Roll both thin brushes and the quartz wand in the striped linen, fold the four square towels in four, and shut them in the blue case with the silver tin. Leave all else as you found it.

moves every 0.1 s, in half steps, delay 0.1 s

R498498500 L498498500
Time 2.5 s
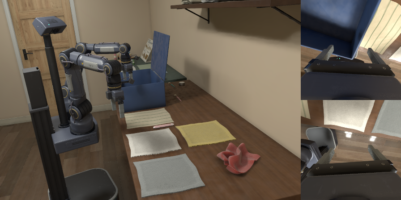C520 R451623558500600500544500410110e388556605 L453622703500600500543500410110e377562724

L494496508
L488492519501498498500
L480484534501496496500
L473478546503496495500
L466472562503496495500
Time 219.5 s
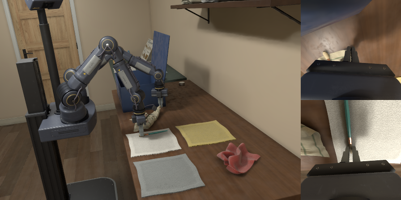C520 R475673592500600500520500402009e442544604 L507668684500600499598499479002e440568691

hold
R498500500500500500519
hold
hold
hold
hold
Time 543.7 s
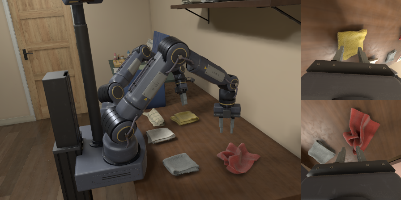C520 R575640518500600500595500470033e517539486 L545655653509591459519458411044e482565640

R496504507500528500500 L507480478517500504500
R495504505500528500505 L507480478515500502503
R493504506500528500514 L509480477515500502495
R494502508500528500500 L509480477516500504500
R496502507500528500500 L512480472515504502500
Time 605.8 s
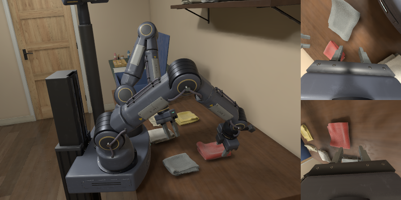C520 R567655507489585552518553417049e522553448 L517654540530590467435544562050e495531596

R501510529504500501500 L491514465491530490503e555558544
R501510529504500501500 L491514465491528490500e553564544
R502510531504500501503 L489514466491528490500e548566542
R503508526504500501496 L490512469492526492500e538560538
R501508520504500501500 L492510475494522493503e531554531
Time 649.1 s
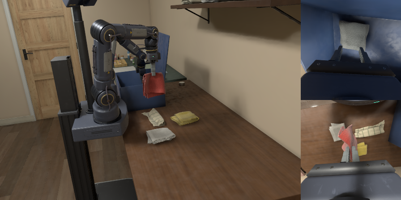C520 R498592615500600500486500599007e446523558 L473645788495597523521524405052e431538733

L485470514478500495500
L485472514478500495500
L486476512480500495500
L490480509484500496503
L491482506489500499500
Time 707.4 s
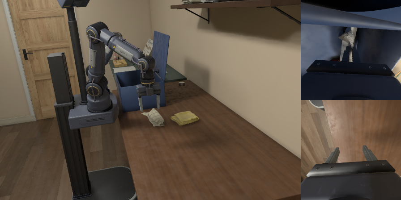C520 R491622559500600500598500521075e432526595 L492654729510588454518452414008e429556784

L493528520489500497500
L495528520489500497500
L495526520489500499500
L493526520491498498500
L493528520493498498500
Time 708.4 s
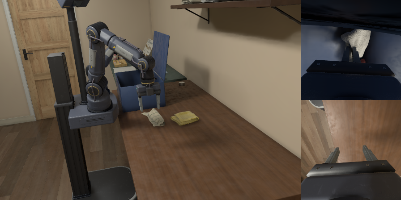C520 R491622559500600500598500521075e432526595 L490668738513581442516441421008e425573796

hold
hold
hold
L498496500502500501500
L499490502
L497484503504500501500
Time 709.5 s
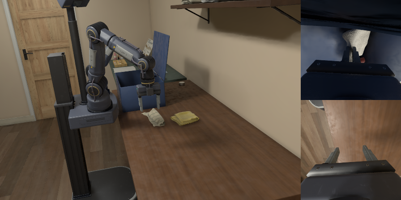C520 R491622559500600500598500521075e432526595 L490663740511584448518446417008e425566793

L495472514506500500500
L493480522
L494490526496498499500
L494498526491498498500
L495504528489500499500
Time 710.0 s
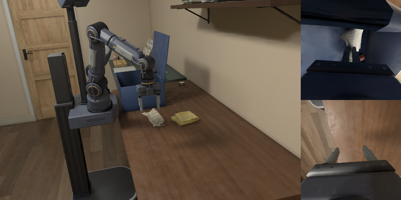C520 R491622559500600500598500521075e432526595 L489657744511586451518449416008e421562792

L493506529489500499500
L492510527491500498500
L494512524493500498500
L493518522496500499500
L493520522
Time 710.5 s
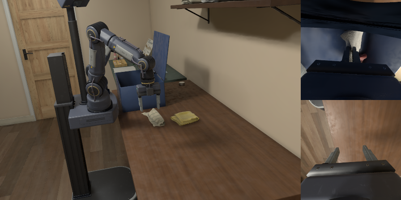C520 R491622559500600500598500521075e432526595 L488660751512582444517442420008e417568797

L493522520
L495522520
L494520518
L495518514
L497512511
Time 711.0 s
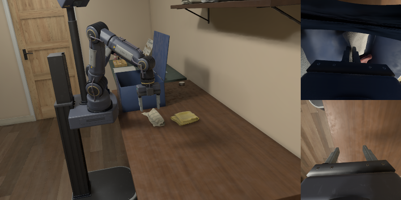C520 R491622559500600500598500521075e432526595 L487666757512581443517442421008e416572799

L498508507
L497504503
hold
hold
hold
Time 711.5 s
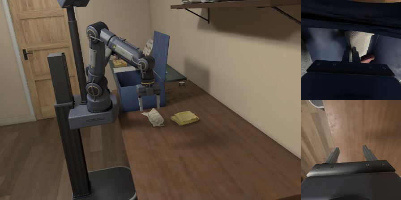C520 R491622559500600500598500521075e432526595 L486668758512581443517442421008e416574800

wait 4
R495498514
R491496531502500500495
R488494550 L497500503
R484496566500500500492 L497500505
R480494585 L498498507
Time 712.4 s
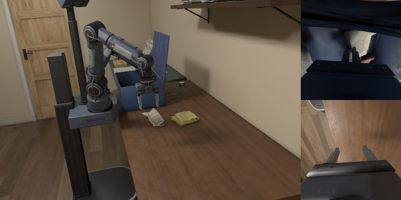C520 R490621567500600500598500521074e428524595 L486668759512581443517442421008e416574800

R478492600500500500492 L496498507502500500500
R478492607500500500492 L496498507
R476494607502500500492 L496500507502500501500
R476494607 L498498509502500501500
R477494605502500500495 L498498507
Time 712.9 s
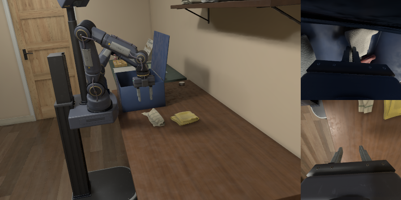C520 R484620593500600500598500521052e417523596 L485668761512582444518443420008e416574800

R477494605 L496498507502500500500
R476492607500500502494 L496500507
R477492605 L496498507502500500500
R477494605502500501494 L496498507502500501500
R477494605 L496498507
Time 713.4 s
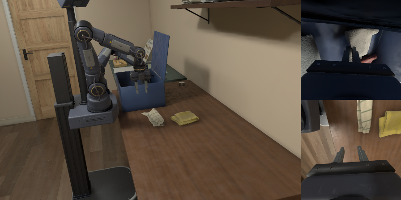C520 R479618622500600499598500521035e414523595 L485668763512583445517444419008e415573800

R477494605502500500494 L498498507502500500500
R478492607 L498498507504500499500
R478492607502500500494 L496498507
R478494607 L495500505
R478494607502500501496 L496500507502498501500
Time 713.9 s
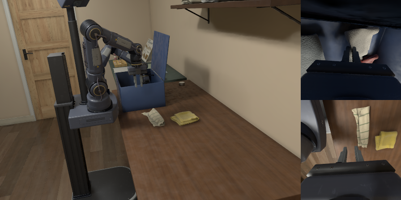C520 R474616650501600500598499521023e423523598 L484668765511584447517446418008e415572799

R479496604 L496498507
R480496606502500500497 L497498505
R480500608 L495498505502500500500
R480502606 L496498507
R482502606e544508584 L496498507502500501500
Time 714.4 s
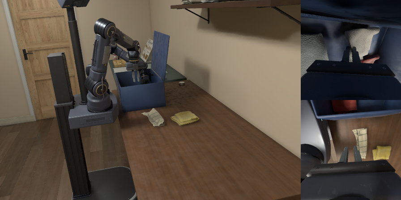C520 R469616678500600500598500521016e439523611 L484668767512585448518447417008e414571799

R483502603500500500495 L498498507502500501500
R482502606 L497498505
R482504606 L495498505502500500500
R482502606 L495498505504500501500
R482502606502500500497 L498498507
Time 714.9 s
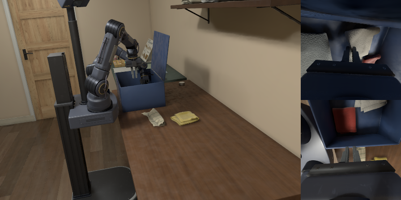C520 R465617707500600499598500521011e449526634 L483668769511586450518448416008e414571799

R483502603502500500505 L497498505
R483508603 L495498505502500500500
R484522599 L496498507e495504503
R489544587 L498498507502500501500e497506503
R495572563 L497498505502500501500e498502500
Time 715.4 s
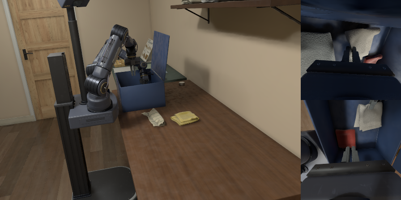C520 R461620734500600499598500521006e452535658 L482668771511587451518450415008e413570799

R503592536502500500497 L497498505
R505602519 L497498505502500500500
R506604515 L497498505
R505590511 L497498505502500501500
R504572509 L497498505
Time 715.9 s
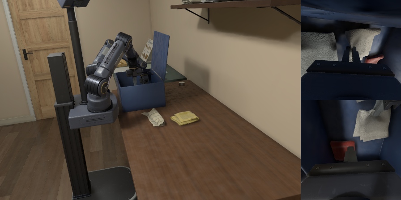C520 R462645744500600499598500521000e455548674 L482668773510587452518451415008e412571799

R503554505 L497498503502500500500
R501538504
R500520500
R500506498
hold
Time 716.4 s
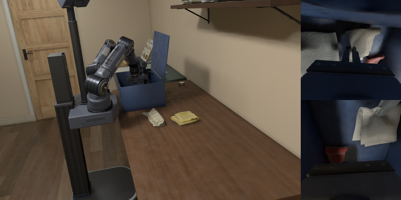C520 R463657745500600500598500521000e457555680 L482668774510588453518452414008e412570799

hold
hold
hold
R499498494
L499498496
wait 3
R500504498
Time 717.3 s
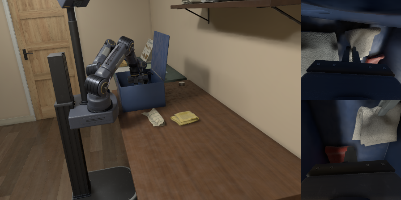C520 R463657745500600500598500521000e457555679 L482668774510588453518452414008e412570799

R500512500
R503522503
R503530505
R503538505
R502544508
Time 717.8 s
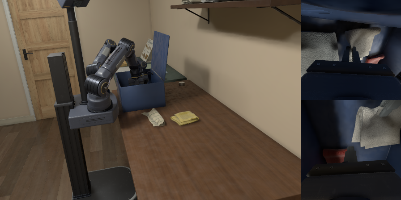C520 R463662746500600500598500521000e457558681 L482668774510588453518452414008e412570799

R502540508
R501532506
R503524503
R501518504
hold
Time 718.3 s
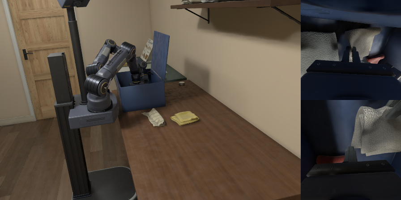C520 R464671748500600500598500521000e458565686 L482668774510588453518452414008e412570799

hold
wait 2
R500500498
R500502498
R499504496
R499504496
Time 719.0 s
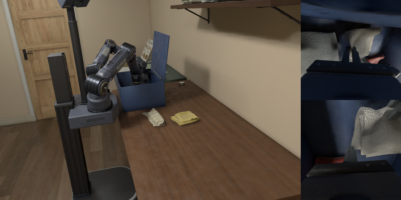C520 R464672748500600500598500521000e458566686 L482668774510588453518452414008e412570799

R500504498
R498502499
R498502499
R498502499
R500504498
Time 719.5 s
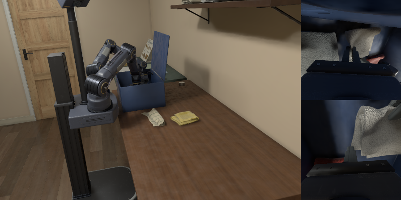C520 R464674748500600500598500521000e458566687 L482668774510588453518452414008e412570799

R500504498
R500498498
hold
hold
hold
hold
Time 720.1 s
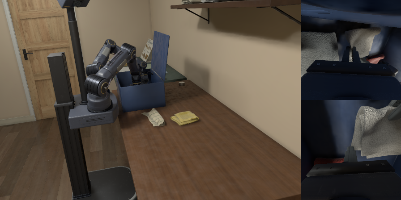C520 R464674748500600500598500521000e459567687 L482668774510588453518452414008e412570799

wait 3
R499500496
R503500495
R505500495
R507500496
R507500496
R507502494
R507500494
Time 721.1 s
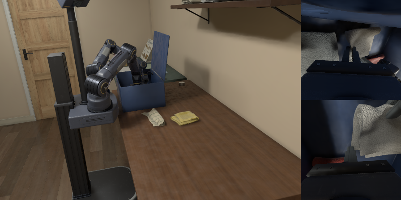C520 R466674748500600500598500521000e459567686 L482668774510588453518452414008e412570799

R507500494
R507500494
R507500494
R509502494
R509500494
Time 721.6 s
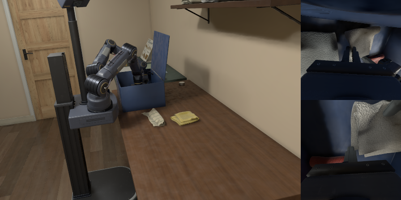C520 R468674747500600500598500521000e460567685 L482668774510588453518452414008e412570799

R507500494
R507502494
R507500496
R507500494
R507502494
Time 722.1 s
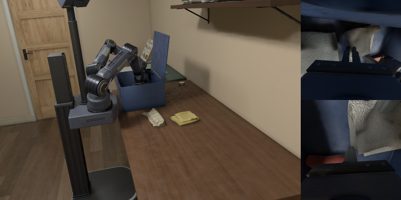C520 R470674746500600500598500521000e462567684 L482668774510588453518452414008e412570799

R507502494
R505500495
R503500495
hold
hold
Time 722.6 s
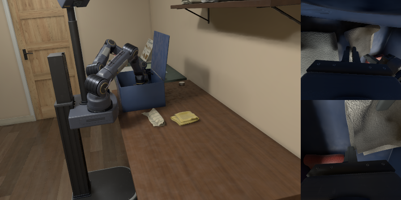C520 R472674746500600500598500521000e462567684 L482668774510588453518452414008e412570799

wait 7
L498498499500502500500
hold
L498498499500504500500
L495496497502506500500
L495496497502508500500
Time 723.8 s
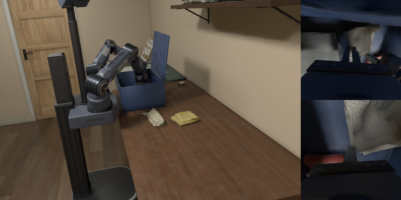C520 R472674745500600500598500521000e462567684 L482668774509587452516451414008e412570799

L493496498502510500500
L494496500500512502500
L494496500500512502500
L495496497502510500500
L493496498502510500500
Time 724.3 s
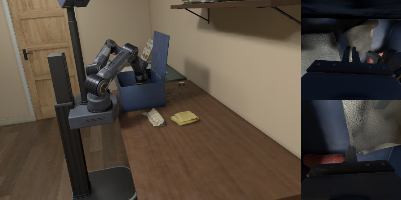C520 R472674745500600500598500521000e462567684 L480667774504588452508452413008e413571799

L494496500500510500500
L494496500500510500500
L494496500502510500500
L495496497502508500500
L495498497500506500500
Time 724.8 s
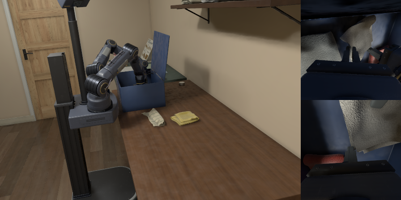C520 R472674745500600500598500521000e462567684 L479667774501588453501453412008e414571799

hold
hold
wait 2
R500492498
R500480498
R499466496500500502500
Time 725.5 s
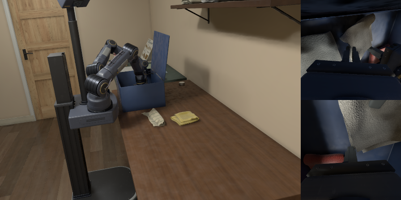C520 R472673745500600500598500521000e462567684 L479667774500588453499453412008e414571799

R497456497
R500450494500496500500 L500498498502498500500
R502450491500490500506 L500498498502496500500
R505466486500482500500
R506484484500478500507 L500498498500498500500
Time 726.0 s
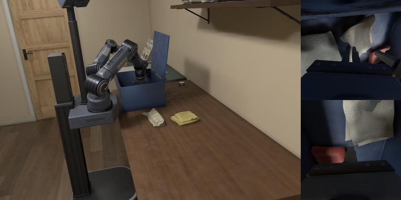C520 R472661744500600500597500526000e462560680 L479667774501588453501453412008e414570799

R506496484500476500500 L500498498500496500500
R507494486500476500500 L500500498
R508496483500476500500 L500500498500498500500
R508496483500476500504 L500498498500498500500
R507496486500476500500 L500498498500496500500
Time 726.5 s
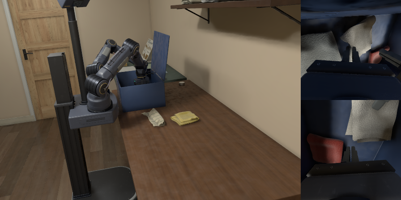C520 R475660741500600500589500546006e465559676 L479667774502588453503453412008e414570799

R507494486500476500503
R506494484500476500500 L500500498500498500500
R506496484500476500500 L500498498500496500500
R508496483500476500500
R506496484500476500505
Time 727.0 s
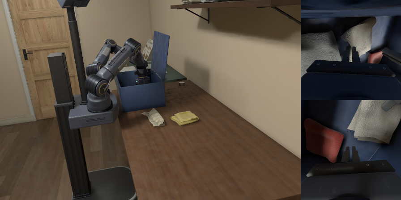C520 R477660737499600500576501565008e468558672 L479667774503588453506453412008e413570799

R504496484500476500500 L499500496500496500500
R505500486500476500504
R503502489500476500500 L500498498500496502500
R502502491500476500505 L500498498
R501502489500476500500 L500498498500496500500
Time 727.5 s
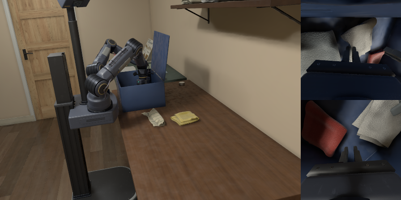C520 R478660734499600500560501580022e471558669 L479667774504588453508453412008e413570799

R503504489502478500505 L500500498
R501504489502476500500 L500500498500496500500
R502502491500476500504
R502502491500476500500 L500498498502496500500
R502504491500476500505
